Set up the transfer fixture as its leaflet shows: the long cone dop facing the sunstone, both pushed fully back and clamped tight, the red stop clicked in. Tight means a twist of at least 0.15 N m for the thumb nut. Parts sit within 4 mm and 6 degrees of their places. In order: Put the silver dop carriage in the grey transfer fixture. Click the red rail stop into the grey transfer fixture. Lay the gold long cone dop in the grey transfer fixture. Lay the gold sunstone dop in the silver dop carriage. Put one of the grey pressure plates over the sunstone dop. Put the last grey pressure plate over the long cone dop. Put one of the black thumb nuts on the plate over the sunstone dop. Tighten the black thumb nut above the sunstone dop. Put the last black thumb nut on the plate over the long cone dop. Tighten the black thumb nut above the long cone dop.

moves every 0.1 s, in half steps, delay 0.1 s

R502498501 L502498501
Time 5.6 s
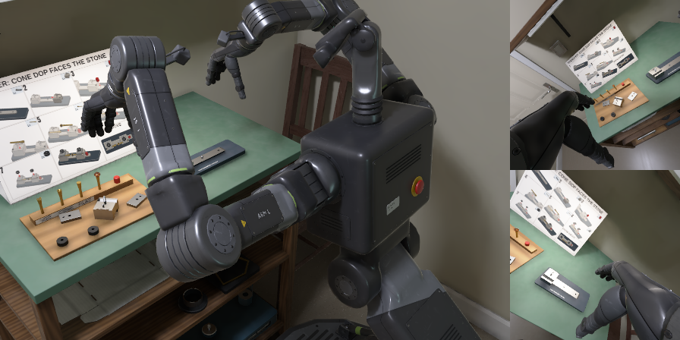C534 R484642555500600500428500570096t515488623i521606624m504606625r487607622l472604602e557607593 L439627466501600500571499430096t515512623i521394624m504394625r487393622l472396602e482629395

hold
L500502500501498498500
L497506497501496498500
L494514495501492496500
L491520495503488493500
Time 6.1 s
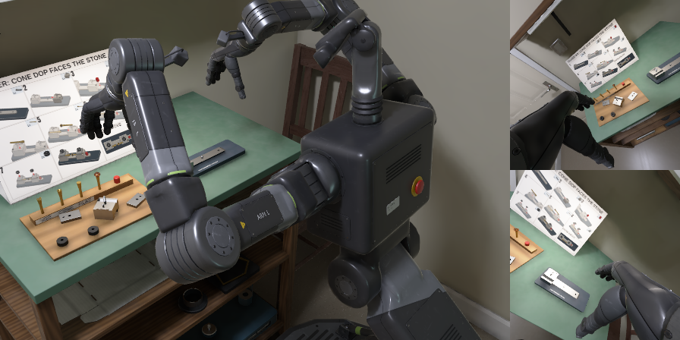C534 R484642555500600500428500570096t515488623i521606624m504606625r487607622l472604602e557607593 L439628465502600501573499431096t515512623i521394624m504394625r487393622l472396602e482630394

L488528496505486491500
L485534496504484488500
L483540496504482488500
L480546499504480485500e487534500
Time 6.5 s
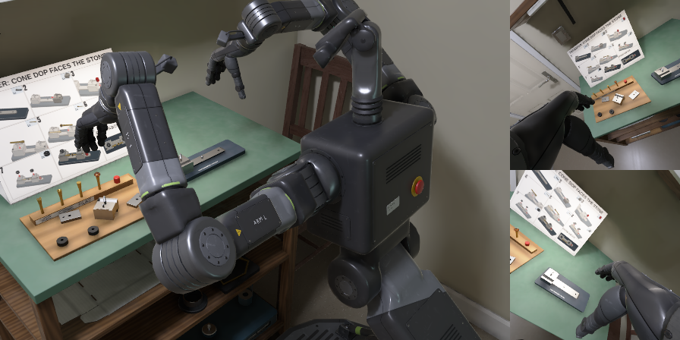C534 R483642555500600500428500570096t515488623i521606624m504606625r487607622l472604602e557607593 L436634464509599504579496438096t515512623i521394624m504394625r487393622l472396602e481634394

L479550504504478485500e482538503
L480554509503478484500e477540507
L482556516503478484500e475538508
L483558525503478484500e471538513
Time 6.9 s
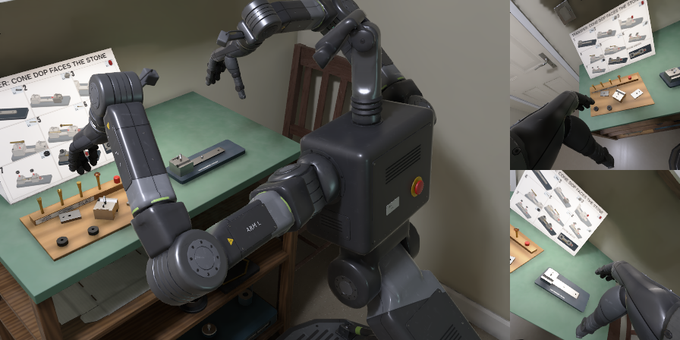C534 R483642555500600500428500570096t515488623i521606624m504606625r487607622l472604602e557607593 L432645465518598509586489450096t515512623i521394624m504394625r487393622l472396602e477641395

L483556530501478486500e469534519
L484556536497478487500e467532522
L487554541496478489500e466526526
L489548545493478492500e465520528
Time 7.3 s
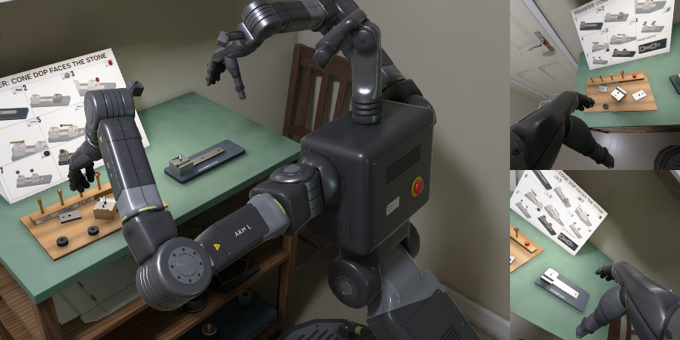C534 R483642555500600500428500570096t515488623i521606624m504606625r487607622l472604602e557607593 L428656471526596513591480464096t515512623i521394624m504394625r487393622l472396602e471648398

L491544546494480495500e465514531
L492536548491480498500e465506533
L495532547492480501500e467504535
L496526546491480505500e464504538
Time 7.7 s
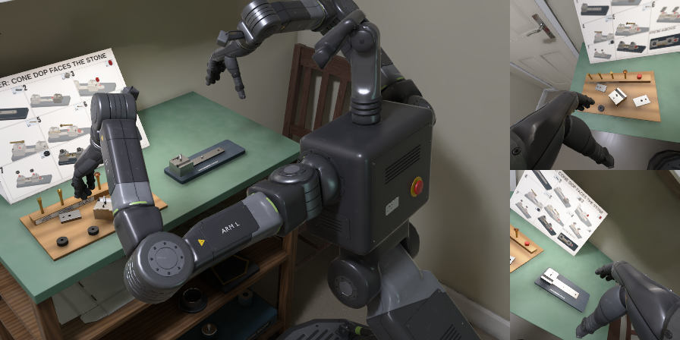C534 R483642555500600500428500570096t515488623i521606624m504606625r487607622l472604602e557607593 L426665480528595512594475478096t515512623i521394624m504394625r487393622l472396602e464651404

Re500500497 L496524543489482507500e474486533
L496516540490482510500e477476528
Re501496496 L494510536490480512500e480466528
Re497504497 L492506535487480516500e480464530
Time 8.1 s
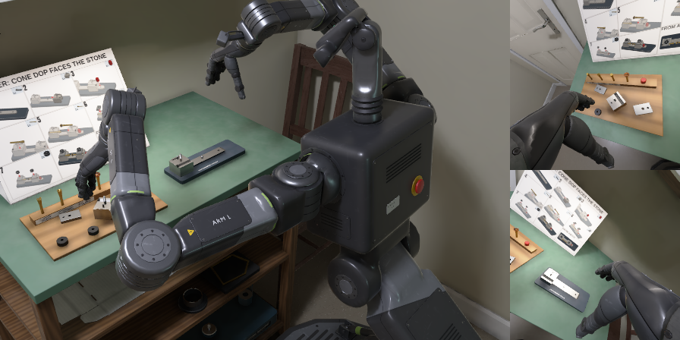C534 R483642555500600500428500570096t515488623i521606624m504606625r487607622l472604602e558606593 L425669488523597509597478490096t515512623i521394624m504394625r487393622l472396602e459651410

L494504526487482516500e483470527
L492498519490484515500e488472521
L494496513493486515500e495474516
L495496509493488515500e494476513
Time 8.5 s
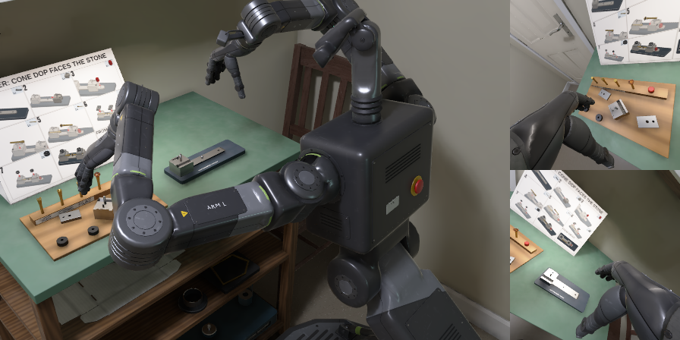C534 R483641555500600500428500570096t515488623i521606624m504606625r487607622l472604602e558606593 L422670492512599504599488503096t515512623i521394624m504394625r487393622l472396602e455644416

L496494505494488513500e497480510
L496492505496490512500e498480509
L497494503497492510500e499486507
L499494502e500490503
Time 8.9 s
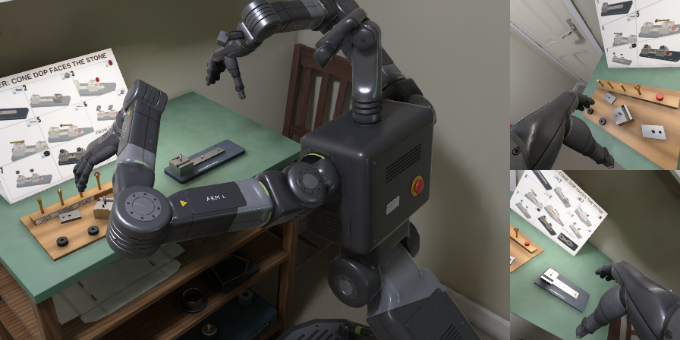C534 R483642555500600500428500570096t515488623i521606624m504606625r487607622l472604602e557606593 L421670493503600502599497511096t515512623i521394624m504394625r487393622l472396602e455639419

L500496500499496504500
hold
hold
hold
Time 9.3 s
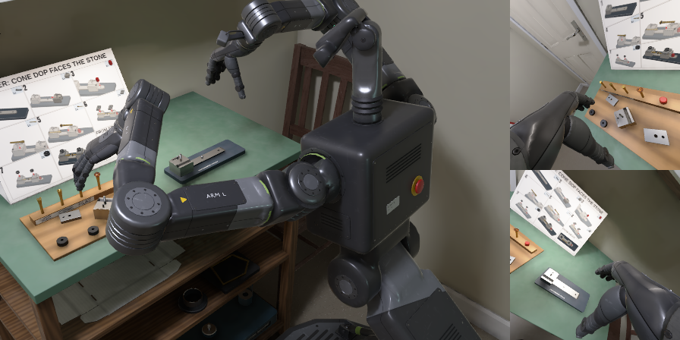C534 R483642555500600500428500570096t515488623i521606624m504606625r487607622l472604602e557606593 L420669493500600501599500513096t515512623i521394624m504394625r487393622l472396602e455638419

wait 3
L506494499
hold
L504494501
hold
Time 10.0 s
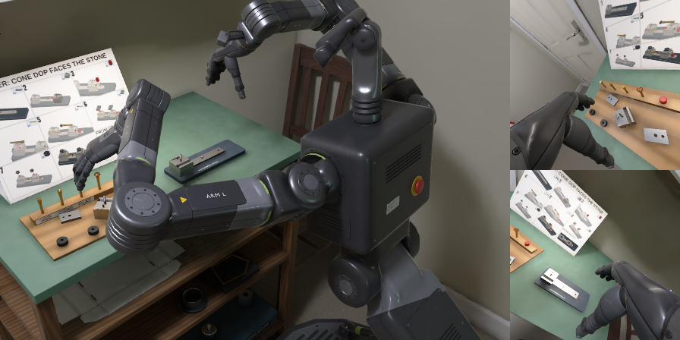C534 R483642555500600500428500570096t515488623i521606624m504606625r487607622l472604602e558606593 L420669493500600501599499513096t515512623i521394624m504394625r487393622l472396602e455638419

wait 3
Li501500500r500505501
Lm501500500r500528499l501515506
Li502500500m502500500r501559478l505546502
Lr502557452l507562477
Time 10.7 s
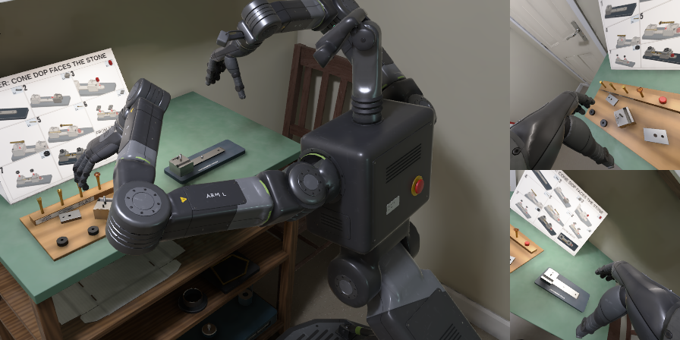C534 R483642555500600500428500570096t515488623i521606624m504606625r487607622l472604602e558606593 L420669493500600501599499513096t515512623i522395624m505394625r487429618l474418609e455638419

Lr503531449l505544453
Ll502515461
Ll500500480
hold
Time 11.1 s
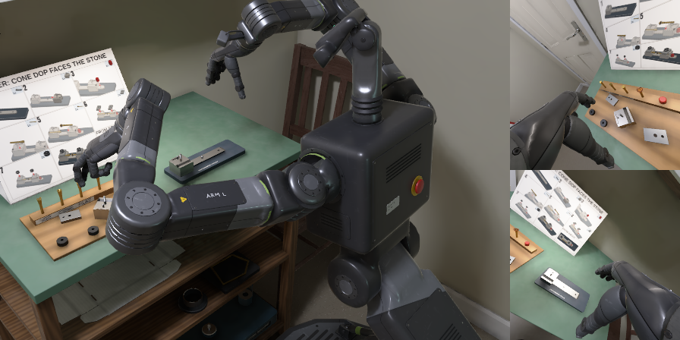C534 R483642555500600500428500570096t515488623i521606624m504606625r487607622l472604602e558606593 L420669493500600501599499513096t515512623i523394624m506394625r490460568l478461564e455638419

R509498505 L503498503500506500500t500496501i500507501m500504500r500500499l501500497
R522498518e524492512 L501502506497518500500t500490501i500513501m500510500
R536498535e546488522 L498504506492532501500t500489501i501514500m500512500
R546498551e558494534 L495506509489544501500t500487500i501511500m500512500
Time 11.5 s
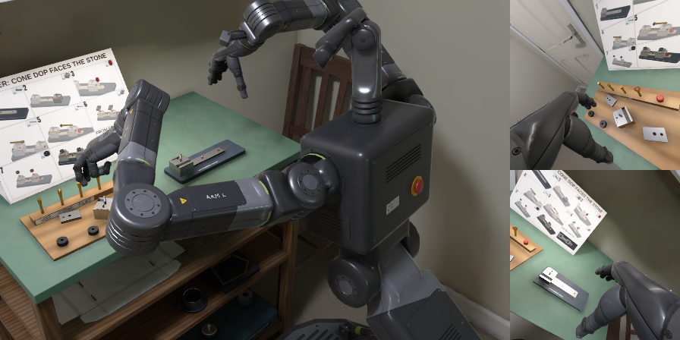C534 R486642557500600500428500570096t515488623i521606624m504606625r487607622l472604602e559606594 L420669494501600500600499505087t515505624i523405626m506401625r490460566l479461560e455638419

R553498558e558506542 L496506512489552501500t500489500i500505500m500511500
R558496562 L494506513487558503500t500495500i500504500m500505500
R560498559 L496510512489560504500t500498500i500501500m501500500
R559498558 L494510511489560504500t500492500i500505500m500503500r500500499l500500499
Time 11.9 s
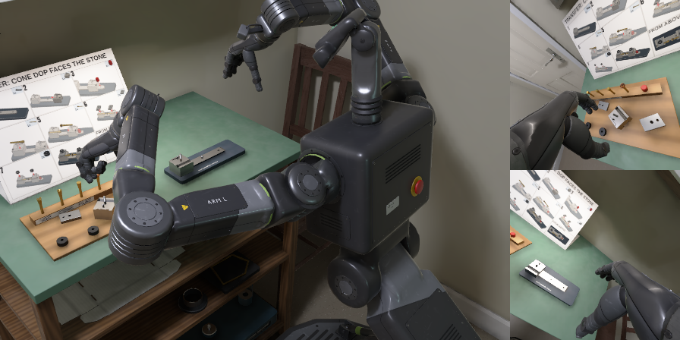C534 R495642568499600500428500570096t515488623i521606624m504606625r487607622l472604602e571606602 L419671496498600491596500471066t515494624i524414625m506412625r490460566l479461560e456641417

R557498557 L494510511491560505500t500499500i500501500m500501500r501500500l501500500
R557498559 L494510511491560508500t500493500i500504500m500505500r500500499l500500499
R560498562 L496510512490560510500t500502500i500498500m500501500r500500501l500500501
R559498564 L497510510491560511500
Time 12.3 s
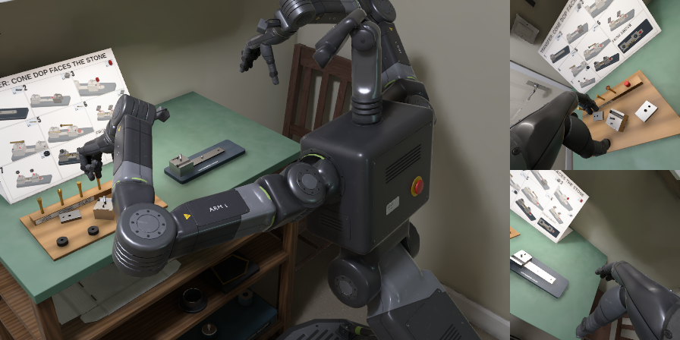C534 R506642579499600500428500570096t515488623i521606624m504606625r487607622l472604602e584610609 L417674498490599487576500435058t515488624i524417625m506415625r490460566l479461559e457645413

R558498562e572524525 L497510510491560511500i500498500
R558498562e573524521 L495510509494560511500
R557498559 L495510509494560511500
R559498561 L494512508496560512500
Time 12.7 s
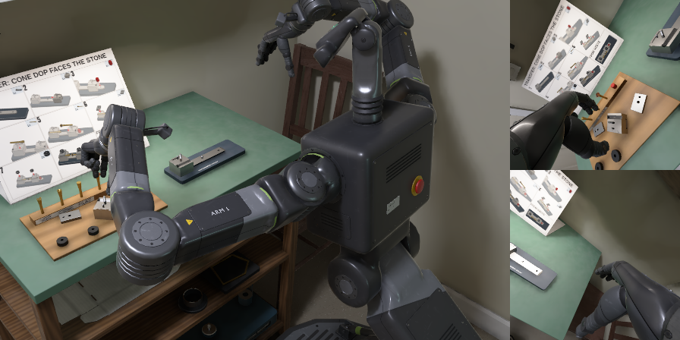C534 R517642591499600499428500570096t515488623i521606624m504606625r487607622l472604602e598615614 L416676500478597488545500411062t515491624i524415625m506415625r490460567l478461560e459647411

R559496561 L494512508497558513500
R562498560 L495510509497556513500
R560500556 L495510506498550512500
R552500547 L496510505498540509500
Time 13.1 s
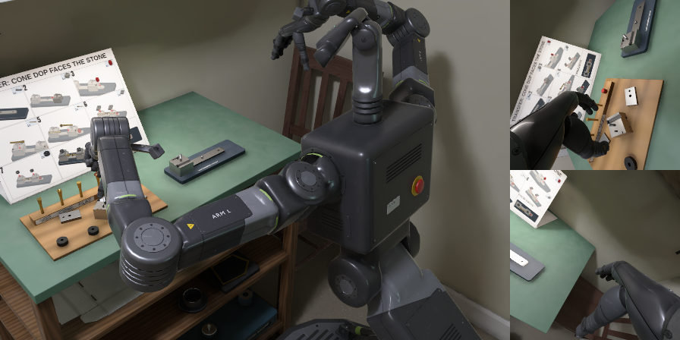C534 R529642603500600499428500570096t515488623i521606624m504606625r487607622l472604602e611622617 L414679502467594497508499400062t515491624i524415625m506415625r490460567l478461560e460649409

R539498534 L499512502501528506500
R522498518 L502510501500514503500
L501508498
L501502498500502500500
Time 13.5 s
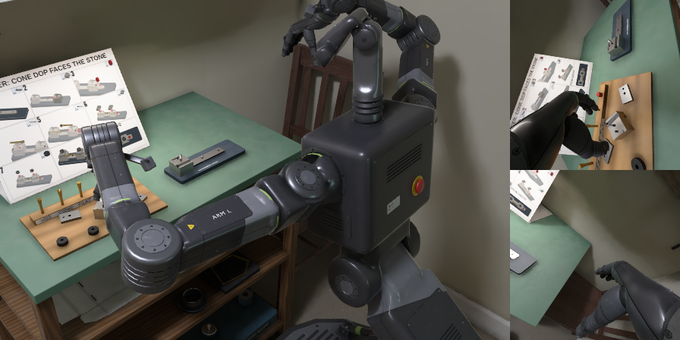C534 R535642609500600499428500570096t515488623i521606624m504606625r487607622l472604602e620627617 L414681503464593502492499400062t515491624i524415625m506415625r490460567l478461560e460650409

L503500500
hold
hold
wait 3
R503496500
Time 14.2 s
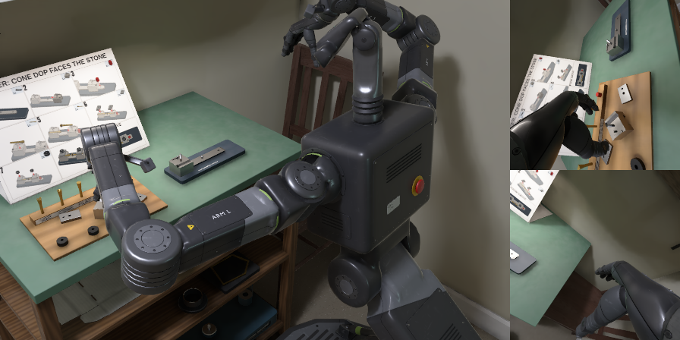C534 R535642609500600500428500570096t515488623i521606624m504606625r487607622l472604602e620627617 L414682503464593503491499400062t515491624i524415625m506415625r490460567l478461560e460650409

hold
hold
hold
L503518500
L501538498
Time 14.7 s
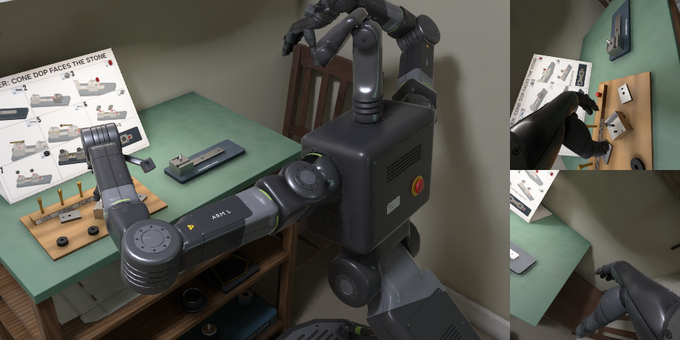C534 R535641608500600500428500570096t515488623i521606624m504606625r487607622l472604602e620627617 L414682503464593503491499400062t515491624i524415625m506415625r490460567l478461560e460650409

L501554498499498502500
L501554498
L503544500
L501530498
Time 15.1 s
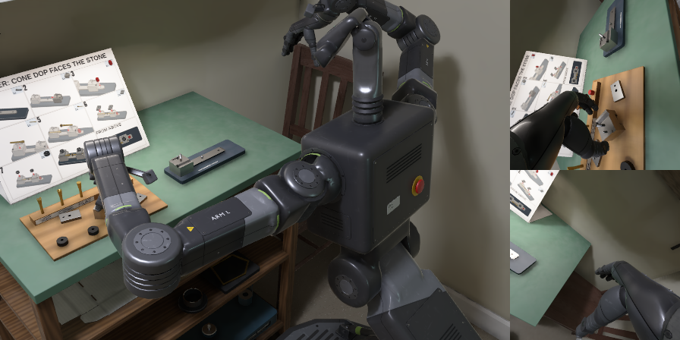C534 R535641608500600500428500570096t515488623i521606624m504606625r487607622l472604602e620627617 L414691503463593502492499400062t515491624i524415625m506415625r490460567l478461560e461651408

L501516498
L501510498
hold
hold
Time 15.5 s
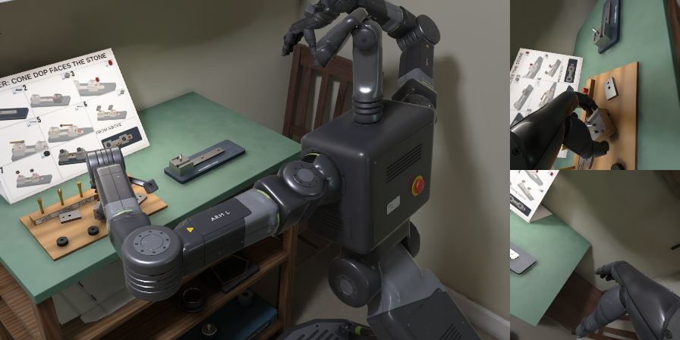C534 R535641608500600500428500570096t515488623i521606624m504606625r487607622l472604602e620627617 L414696502463593502492499400062t515491624i524415625m506415625r490460567l478461560e461652408

hold
Lt500497500i500503500m500503500
Lt500495500i500505500m500505500
Lt500495500i500505500m500505500
Lt500496500i500505500m500505500
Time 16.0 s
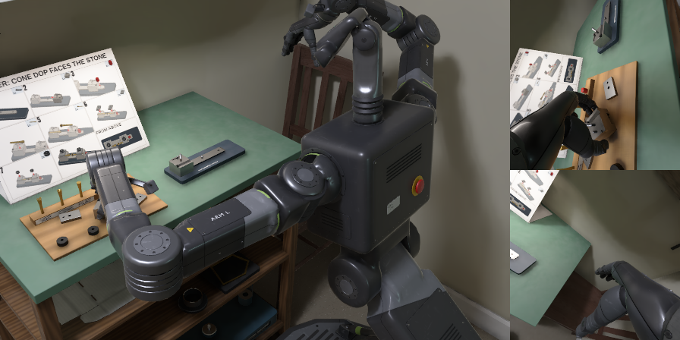C534 R535641609500600500428500570096t515488623i521606624m504606625r487607622l472604602e620627617 L414696502463593502492499400055t515488624i524419625m506419625r490460567l478461560e461652408

Lt500496500i500505500m500505500
Lt500496500i500505500m500505500
Lt500496500i500505500m500505500
Lt500496500i500502500m500502500r500500499l501500499
Lt501483497i499507499m500507498r500500497l501500497
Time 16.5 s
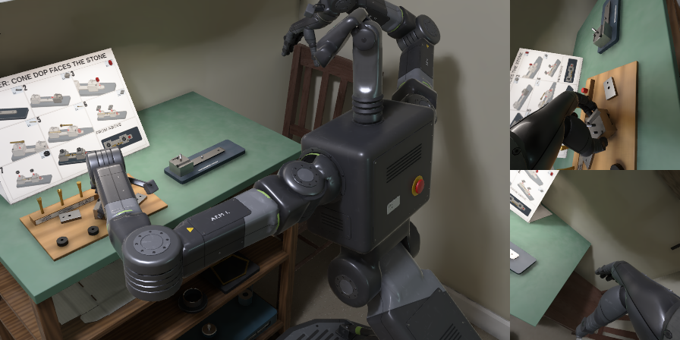C534 R535641609500600500428500570096t515488623i521606624m504606625r487607622l472604602e620627617 L414696502463593502492499400046t515485625i524424626m506424626r490460567l478461560e461652408

Lt502472493i498512497m500512496
Lt502469491i498515497m500514495r500500497l501500497
Lt502468491i499517496m499517495r500500497l501500497
Lr500500497
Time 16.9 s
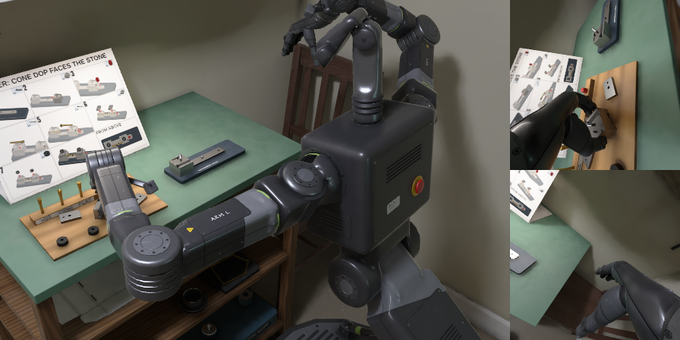C534 R535641608500600500428500570096t515488623i521606624m504606625r487607622l472604602e620627617 L414696502463593502492499400042t516482624i523425625m506425625r490460563l479461557e461652408

Lr500500497l500500498
L503494500r500500497l500500498
L503482500
L503464500m500516495r500499498l500499498
L503450500
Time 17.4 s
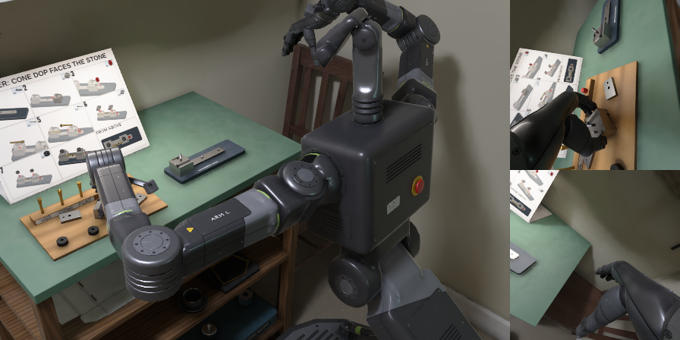C534 R535641609500600500428500570096t515488623i521606624m504606625r487607622l472604602e620627617 L414695502463593502492499400042t515482624i524425625m506425625r490461559l479461553e461652408

L504448501
L504462501r500499499l500499499
hold
hold
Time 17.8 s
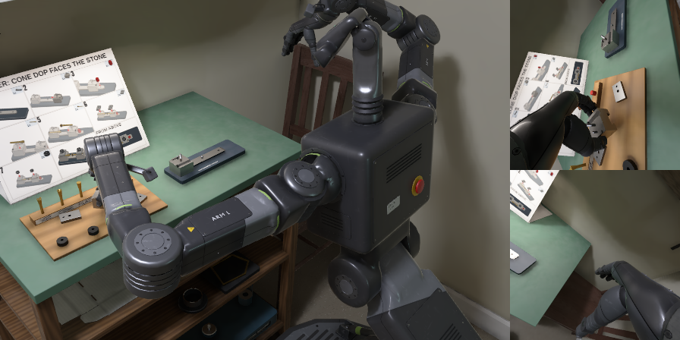C534 R535641609500600500428500570096t515488623i521606624m504606625r487607622l472604602e620627617 L414687502463593502492499400042t515482624i524425625m506425625r490459557l479459552e461651408

Lr499499499l500499499
hold
hold
L522498520500516500500r500498499
L543498542500534500500
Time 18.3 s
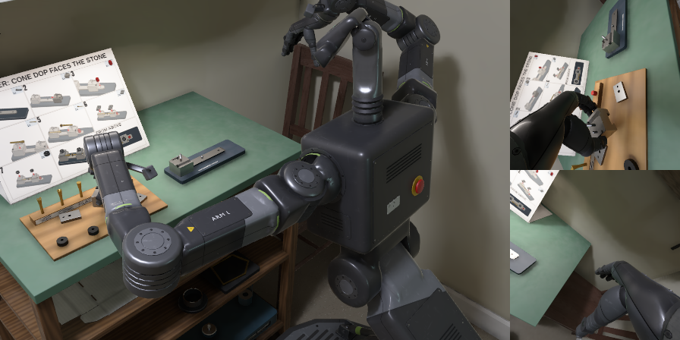C534 R535641608500600500428500570096t515488623i521606624m504606625r487607622l472604602e620627617 L414687502463593502492499400042t515482624i524425625m506425625r490458556l478458551e461651408

L564498564500552500500
L575496576502560501500
L581492584502568501500
L583486585500570500500e458470564
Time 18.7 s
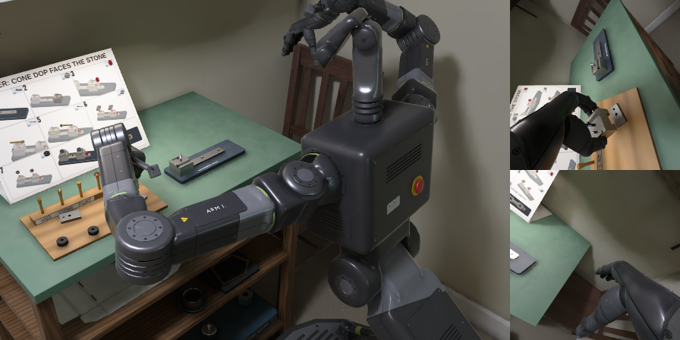C534 R535641609500600500428500570096t515488623i521606624m504606625r487607622l472604602e620627617 L429687517466593517453499412042t515482624i524425625m506425625r490457556l478458551e455648416

L582474587500570500500e459466580
L580464588500570500500e457464591
L582456590500572500500e460468604
L580452588500572500500e465468613
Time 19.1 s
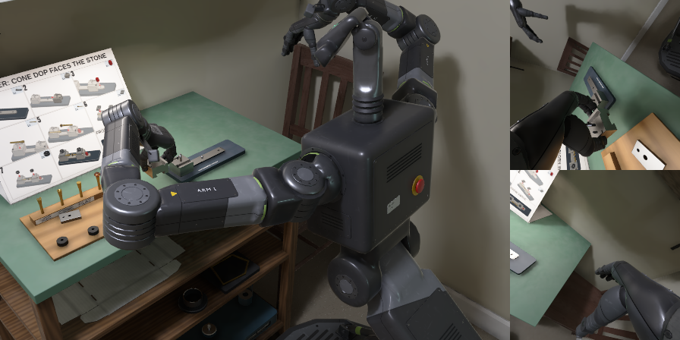C534 R535642609500600500428500570096t515488623i521606624m504606625r487607622l472604602e620626617 L443682532476593528422498438042t515482624i524425625m506425625r490457556l478458551e449643428

L581448591502572501500e472470624
L582454590500572500500e480474633
L582462587500572500500e489478640
L580470586500572500500e501484645
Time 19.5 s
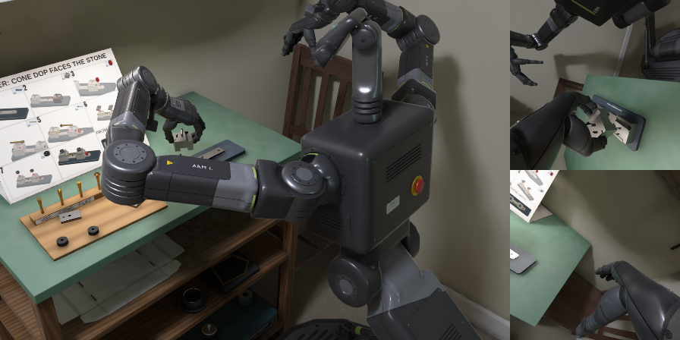C534 R535641609500600500428500570096t515488623i521606624m504606625r487607622l472604602e620627617 L459673549492593536402498482042t515482624i524425625m506425625r490457556l478458551e444637451

L576490585502570501500e511496645
L573512585502570501500e523506650
L570544582500570500500e534522651
L567560580500570500500e547532649
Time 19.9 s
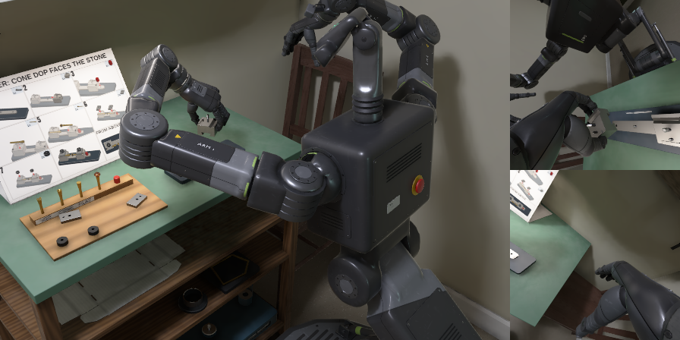C534 R535642609500600500428500570096t515488623i521606624m504606625r487607622l472604602e620626617 L474673565509593537404498529042t515482624i524425625m506425625r490457556l478458551e446636480

L561570570500564500500e554538637
L551568557502554501500e556538612
L535550539502538501500e545528578
L522534520502522501500e531520548
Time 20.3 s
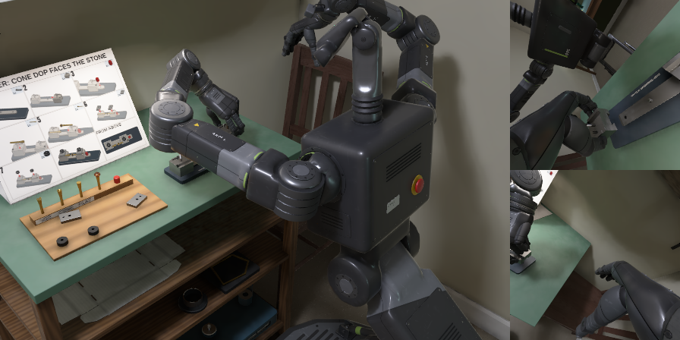C534 R535642609500600499428500570096t515488623i521606624m504606625r487607622l472604602e620627617 L485687578523593530424498565042t515482624i524425625m506425625r490457556l478458551e456642506

L509520508502510501500e517512524
L504510501502506501500e510506513
hold
hold
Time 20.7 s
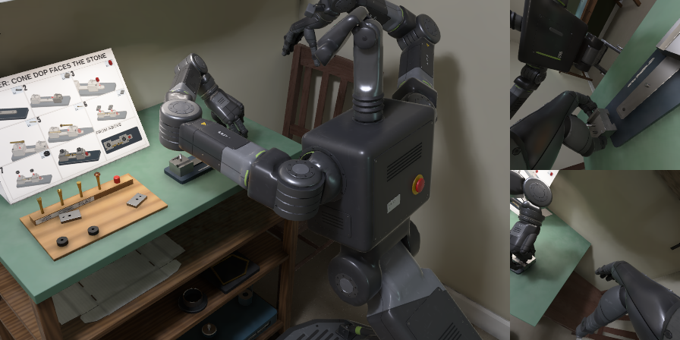C534 R535641609500600500428500570096t515488623i521606624m504606625r487607622l472604602e620626617 L487691580525593528430498571042t515482624i524425625m506425625r490457556l478458551e460645512

L498498499t503468491
hold
hold
hold
hold
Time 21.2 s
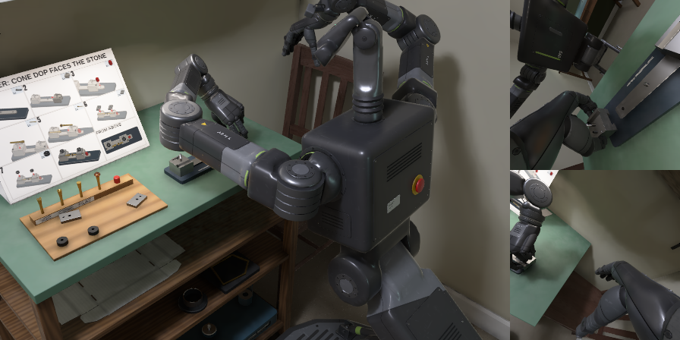C534 R535642609500600499428500570096t515488623i521606624m504606625r487607622l472604602e620626617 L487691581525593528430498571042t516482624i524425625m506425625r490457556l478458551e460645512

hold
L498496496
L498496493
hold
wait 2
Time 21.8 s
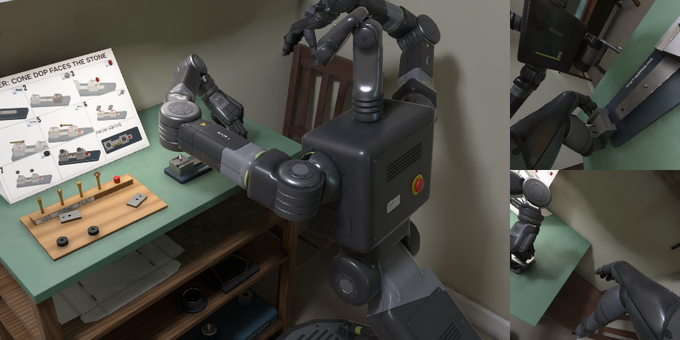C534 R535642609500600499428500570096t515488623i521606624m504606625r487607622l472604602e620626617 L487691580525593528430498571042t516482624i524425625m506425625r490457556l478458551e460645512

L497502495497500500500
L492508491
L489512486496500502500
L485510483
L481506479
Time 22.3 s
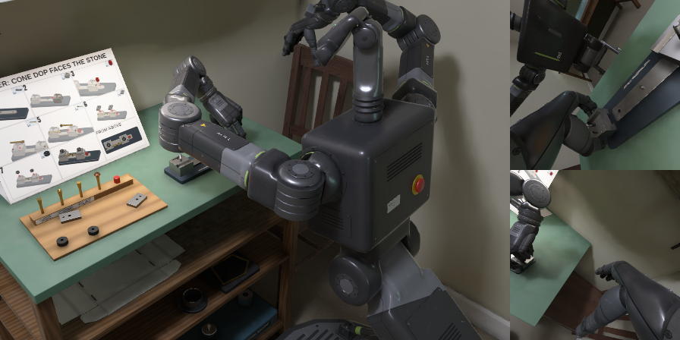C534 R535642609500600499428500570096t515488623i521606624m504606625r487607622l472604602e620626617 L486693579525593527430499571042t516482624i524425625m506425625r490457556l478458551e459646512

L476500475
L471498466
L465496461e478494470
L460496454e478492464
